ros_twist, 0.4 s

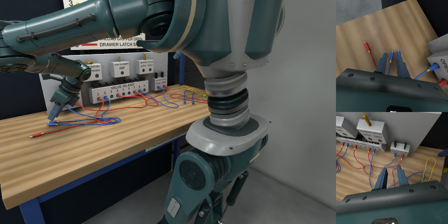R 488 -277 237, 51 24 -82, 44 -90 1, 26. L 499 367 47, 32 47 -82, 79 -61 -4, 26. Base. Camera -289 499 345, 68 -63 -38, -67 -74 3

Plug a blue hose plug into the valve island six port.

right_twist: {linear: {x: 0.000, y: 0.000, z: 0.000}, angular: {x: 0.00, y: 0.00, z: 0.00}}
right_gripper: {position: 0.026}
left_twist: {linear: {x: 0.010, y: 0.008, z: -0.057}, angular: {x: -0.02, y: 0.00, z: -0.02}}
left_gripper: {position: 0.026}
cmd_vel: {linear: {x: 0.000, y: 0.000}, angular: {z: 0.000}}
